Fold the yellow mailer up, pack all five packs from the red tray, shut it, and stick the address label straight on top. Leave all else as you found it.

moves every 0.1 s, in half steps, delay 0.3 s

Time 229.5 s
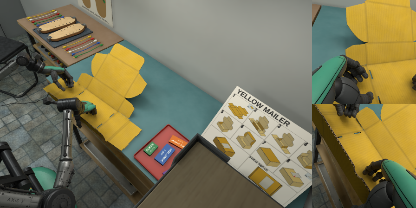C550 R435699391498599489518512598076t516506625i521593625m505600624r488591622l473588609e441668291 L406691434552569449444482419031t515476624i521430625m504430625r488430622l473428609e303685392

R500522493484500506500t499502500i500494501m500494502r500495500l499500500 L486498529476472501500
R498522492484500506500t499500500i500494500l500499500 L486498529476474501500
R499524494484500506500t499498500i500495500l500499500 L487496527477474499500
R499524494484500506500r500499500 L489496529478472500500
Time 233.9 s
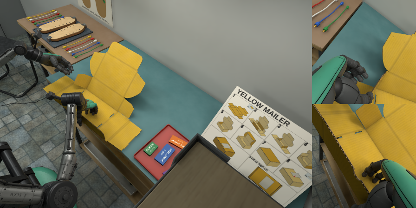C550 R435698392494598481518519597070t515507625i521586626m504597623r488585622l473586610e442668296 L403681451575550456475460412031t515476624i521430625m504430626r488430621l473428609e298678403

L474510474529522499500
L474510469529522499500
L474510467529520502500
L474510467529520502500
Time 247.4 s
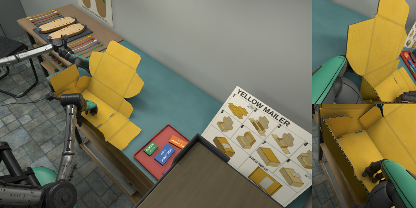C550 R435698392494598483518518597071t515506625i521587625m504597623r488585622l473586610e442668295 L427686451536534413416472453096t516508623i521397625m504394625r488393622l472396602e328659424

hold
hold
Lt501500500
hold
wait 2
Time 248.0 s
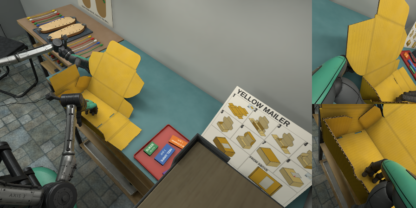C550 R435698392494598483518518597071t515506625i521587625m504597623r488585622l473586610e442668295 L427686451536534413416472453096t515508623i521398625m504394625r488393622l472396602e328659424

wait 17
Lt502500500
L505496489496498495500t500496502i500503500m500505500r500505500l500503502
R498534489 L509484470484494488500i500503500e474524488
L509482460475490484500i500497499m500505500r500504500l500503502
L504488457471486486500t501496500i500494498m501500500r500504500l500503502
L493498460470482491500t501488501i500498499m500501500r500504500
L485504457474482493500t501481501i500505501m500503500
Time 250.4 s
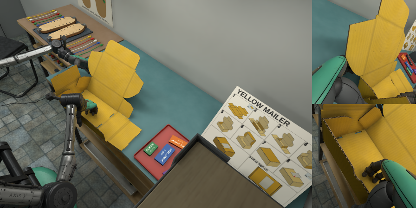C550 R435698392494598483518518597070t515506625i521586625m504597623r488585622l473586610e442668295 L428684449540528413416473453091t514506624i521403627m504397625r488397622l472398604e326661423

L488506456482478495500t501481502i500506502m500505501
L495502459492474497500t500490500i500502500m500505500r500501500l500501500
L502500463503472495500t500497499r500504500l500503502
L507500471513470494500t499503499i500500499m500501500
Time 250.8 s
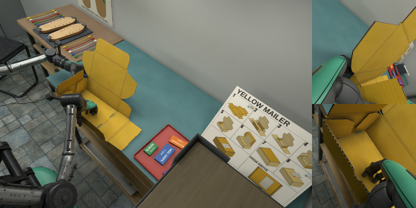C550 R435698392494598483518518597070t515506625i521586625m504597623r488585622l473586610e442668295 L426682440552507415419470449079t515496625i521404627m504399625r488401622l472401605e315670417

L510502478518468495500t498503499i500502499m500503500r500501500l500505502
L511506479519470496500t497502499m500503500r500501500l500497499e464506482
L509514482518476495500t497502500l501499500e473506483
L507524485514482493500l501506502
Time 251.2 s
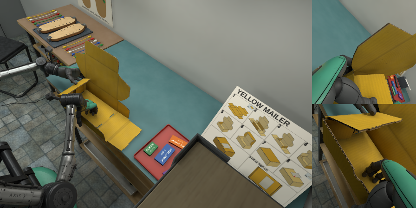C550 R435698392494598483518518597070t515506625i521586625m504597623r488585622l473586610e442668295 L426681434568506427431473433070t518489625i521405627m504403625r487403622l472402606e303675410

L505528489510488495500t497502500l500499499
Ll499501501
L504514490500498500500t497501500i500499500l498502501
Ll498501501
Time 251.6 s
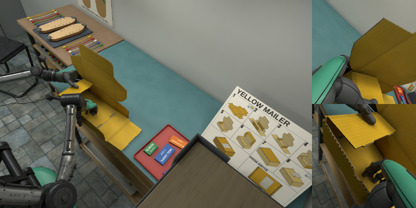C550 R435698392494598483518518597070t515506625i521586625m504597623r488585622l473586610e442668295 L427683432581510442443486419071t518492625i521406626m504406625r488404622l473401605e298677406

Ll498499500
Lt497502499
hold
L505508496495500497500l499499500
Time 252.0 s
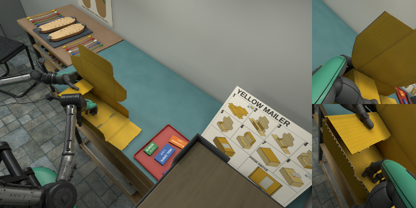C550 R435698392494598483518518597070t515506625i521586625m504597623r488585622l473586610e442668295 L427684432583510444445489417072t518493625i521405626m504406625r488404622l473400605e297678404

L504506498490498486500l499499499
L506504499487496480500
L506504499485494476500l499501501
L504506498483494478500t496505501i500497500m500496500r500497500
L505510496486496481500t496509500
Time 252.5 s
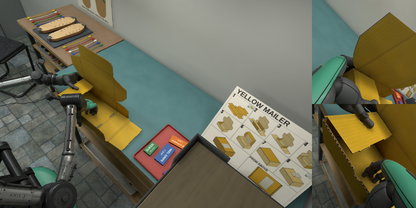C550 R435698392494598483518518597070t515506625i521586625m504597623r488585622l473586610e442668295 L427684432584502445446488417073t519493624i521405626m504406625r488404622l473398604e298680401

L505512496489496484500m500496500l499500500
L505512496489498484500l499499499e529514459
L506512494490498486500l499499499e522508474
Ll499499500
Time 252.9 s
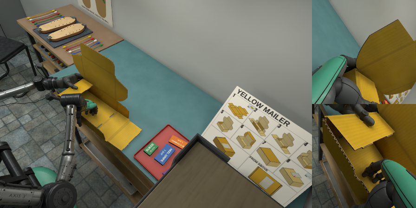C550 R435698392494598483518518597070t515506625i521586625m504597623r488585622l473586610e442668295 L427683433585484449447488416083t519500625i521402626m504403625r488401622l473397603e305686389

hold
hold
L506512494t494502500
R498528489488500507500 L506514494
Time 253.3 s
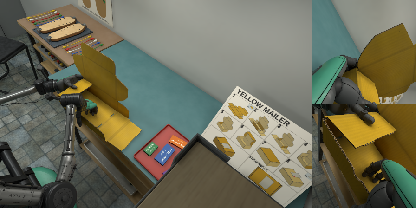C550 R435698392494598483518518597070t515506625i521586625m504597623r488585622l473586610e442668295 L427683433584475452448487416085t521502625i521402626m504402625r488401622l473394601e308687384

R496498488497498508500 L506516494
R493464488506498509500 L508514495
R496440500520498510500t500496500i500505500r500507500l500507498 Lt492497500i500501500m500501500
R496438510527498510500t500495500m500498500l500505499 Lt492495500i500502500
R500502500498500499500 L500500500500500500500
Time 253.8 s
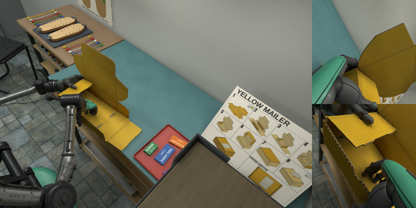C550 R435698391493598483518518597070t515506625i521587626m504596624r488585622l473586610e442668294 L427683433584475452448487416088t523505625i521402626m504402625r488401622l473394601e308688384

Rl500502499
hold
hold
hold
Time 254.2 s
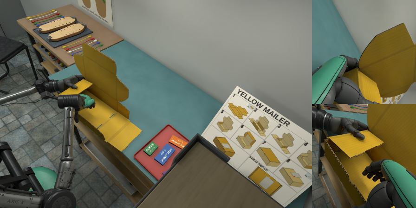C550 R434690391489599493516508598074t515502625i521591626m504592625r488592622l473592608e442668291 L427683433584476452448486416083t522502625i521404626m504402625r488401622l472394601e307687385

R498480506512500503500 L499508497t494499501
R495460511525498506500 L499512494501500498500t494500500i500499500
R495452511529498507500 L497514493t494501500
R495452511529498507500 L497516493503500499500i500499500
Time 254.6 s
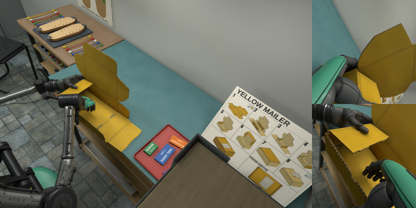C550 R434692391490599490517511598075t515502625i521591626m504592625r488592622l473590609e442668292 L427683433584476452448486416083t521502625i521404626m504402625r488401622l472395602e307687385

R489456517532498506500 Li500499500m500499500
R479464525532498506500 L500514496501500498500
R460476536525500506500 Lt492502500
R449488543514500504500
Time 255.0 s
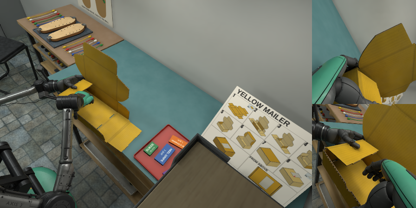C550 R433682394486599510515492599075t515502625i521591626m504592625r488592622l473590609e442668287 L427683432584475452448487416084t523502625i521403626m504402625r488401622l472394601e307688384

R465496530506500502500
R488500511 Lt491497500i500502500m500501500
L500512496t491493500i500504500m500502500r500501500
hold
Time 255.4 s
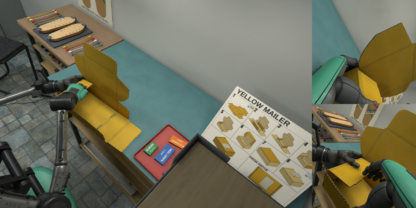C550 R425676402482595527515476596075t515502625i521592626m504592625r488592622l473590609e438672289 L427684432584475452448487416087t524504625i521402626m504402625r488401622l473394601e308688383

Li500501500
Lt491490499i500503500m500505500r500501500
R504506498t500494500i500507500m500507500r500507500l499506498 Lt491498500i500498500m500499500r500499500
R510516492t500488499i500512499m500512500r500512500l499511495 L499514497t491498500i500501500m500503500r500501500
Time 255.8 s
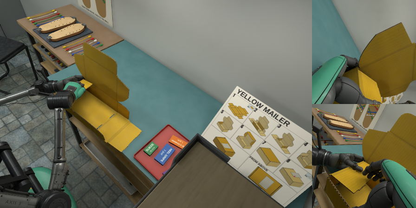C550 R423676403482594528515475596075t515502625i521592626m504592625r488592622l473590609e437672290 L427684432584475452448487416079t524499625i521406626m504403625r488402622l473394601e307688383

R512524489501500503500t500487498i500512499m500513500r500509500 L501516498t490498500
R514524490i500507499r500507500l500507497 Lt490507500i500497500m500497500r500499500e505502496
R510532492497500508500t500497499m500504500r500504500l499506497 L501516498t490502500
R508548495495498516500l499506497 Lt490506500
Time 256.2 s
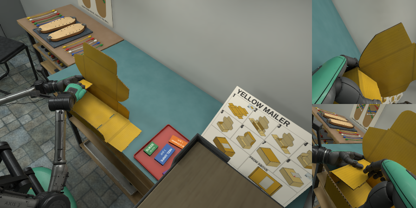C550 R424678402482594528515475596093t515493624i521601625m504601625r488601622l473596606e437673289 L427684432584475452448487416076t525496625i521406626m504406625r488402622l473394601e307688383

R502560501494494520500m499501500
R495562508496494521500l500502499
R485556516498496518500 Lt491499500i500501500
R475546520499496513500m499499500 Lt491495500i500503500m500501500r500501500
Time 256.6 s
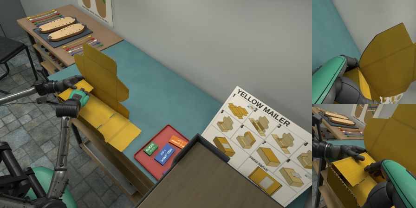C550 R426686400474593526516478596096t515488623i521605625m504608625r488606622l472603603e436673284 L427684432584475452448487416085t524502625i521402626m504402625r488401622l473394601e307688384

R472532522499496509500m500498500 Lt491493500m500502500
R473518521 Lt491496500
R479508515 Lt490500500m500501500
R487504509i502502499 Lt490502500i500499500m500499500
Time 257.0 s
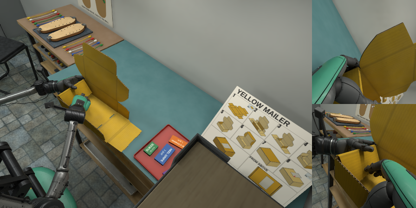C550 R421697403462590524515480597096t515488623i520605624m503607625r488606622l472604602e433676285 L427684432584476452448487416083t525501625i521404626m504402625r488401622l473394601e307688384

Lt490502500i500498500
Ri503502499 Lt490502500
Ri503503499 Lm500499500r500499500
Ri503504499 Lt490501499i500499500
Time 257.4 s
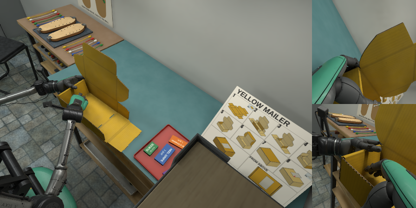C550 R418698405462589524515480597096t515487623i520604625m504606625r488606622l472604602e431677288 L427684432584476452448487416082t525501625i521404626m504403625r488402622l473394601e307688384

Rt500501500i503505498
Lt491498500i500501500
Lt491500500i500501500
Ri502505498 Lt490501500
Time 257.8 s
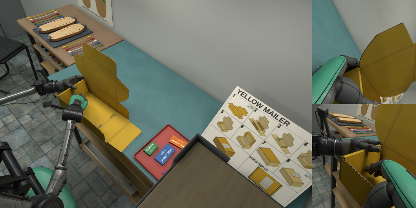C550 R418698405462589524515481597096t515487623i521604625m504606625r488606622l472604602e431677288 L427684432584476452448487416085t525502625i521402626m504402625r488401622l473394601e307688384

Rt499501500 Li500499500
Rt500502500i501506498 Lt490501500
Rt500504500
hold
Rt500503501 Lt491498500i500501500
Rt500501501 Lt491497500m500501500r500501500
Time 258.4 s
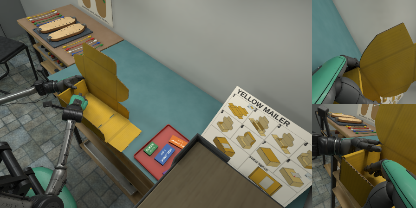C550 R418698405462589524515481597096t515489623i522604625m504606625r488606622l472604602e431677288 L427684432584476452448487416085t525503625i521403626m504402625r488401622l473394601e307688384

Ri501502499 Li500501500
Ri501501499
Lt490501500
Ri501500500 Li500499500m500499500
Ri500498501 Lr500499500
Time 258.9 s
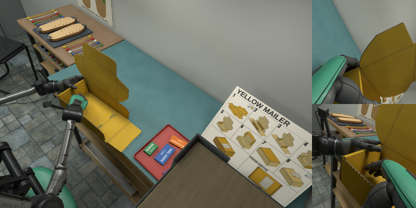C550 R418698405462589524515481597096t516492624i522608623m504606625r488606622l472604602e431677288 L427684432584476452448487416083t525501625i521404626m504403625r488402622l473394601e307688384

Ri500497502 Lt490501500
Ri500498501
Lt491498500i500501500
Rt500500499 Lt491494500i500502500m500501500r500501500
Lt491493500i500503500
R501500503497500501500 Lt491496500i500501500
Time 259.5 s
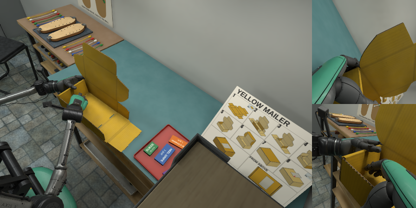C550 R418698405462589524515480597096t516493624i521607624m504606625r488606622l472604602e431677288 L427684432584476452448487416087t525504625i521403626m504402625r488401622l473394601e307688384

Ri501499500 Lt490500500i500499500
Lt490502500
Ri501499500 Lt490503500i500498500m500499500r500499500
Ri501498501
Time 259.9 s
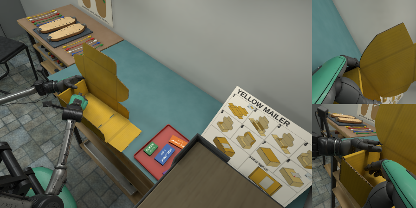C550 R418698405462589524515481597096t516493623i521606624m504606625r488606622l472604602e431677288 L427684432584475452448487416080t525499625i521405626m504403625r488402622l473394601e307688384

Lt490502500
Ri501497501
Ri501496501 Lt490498500
Ri501496501 Lt491495500i500502500m500501500r500501500
Ri501496501 Lt491493500i500503500
Ri500495501 Lt491496500i500502500
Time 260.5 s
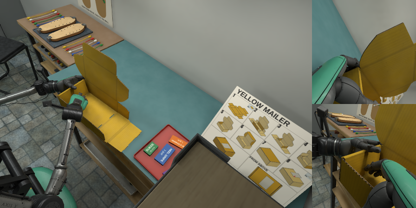C550 R418698405462589524515481597096t516492623i521604624m504606625r488606622l472604602e431677288 L427684432584475452448487416087t525505625i521403626m504402625r488401622l473394601e307688384

Ri500495502 Lt490500500i500499500
Ri500495502 Lt490502500
Ri500497501 Lt490503500i500498500m500499500r500499500
Ri500499499
Ri501502499
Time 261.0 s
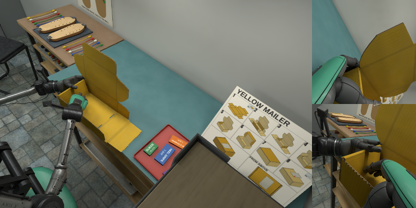C550 R418698405462589523515481597095t516492623i521599626m504606625r488606622l472604602e431677288 L427684432584475452448487416081t525500625i521404626m504403625r488402622l473394601e307688384

Ri501504499
Ri501501500 Lt490498500
Li500501500
Ri500501500 Lm500501500
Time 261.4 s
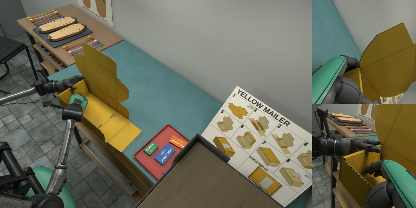C550 R418698405462589523515481597094t516492623i521597626m504606625r488606622l472604602e431677288 L427684432584475452448487416086t525503625i521403626m504402625r488401622l473394601e307688384

Ri501500500
Lt490500500i500499500
Ri501502499
Ri500503499 Lt490501500m500499500
hold
Ri500502500
Ri501501500 Lt491497500i500501500
Ri501500500 Lt491494500i500503500m500501500r500501500
Lt491494500
Ri501500500 Lt490497500i500501500
Ri501499500 Lt490501500i500499500
